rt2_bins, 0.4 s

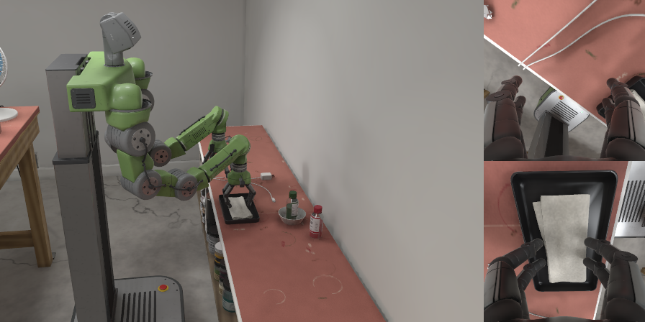R 471 88 39, 0 0 -100, -100 -1 0, 63, tips 18 -40 146, 18 39 146, -18 39 146, -18 -40 146. L 417 326 82, 0 0 -100, 63 -78 0, 126, tips 18 74 147, 18 -74 147, -18 -74 147, -18 74 147. Camera 187 -1565 956, 16 90 -40, 99 -17 2

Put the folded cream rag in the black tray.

0 126 128 179 128 128 128 133 128 128 128 128 127 128 128 127 129 128 129 128 128 128 128 128 128 128 0 128 128 128 128 128 128 128 128 128 128 128 128
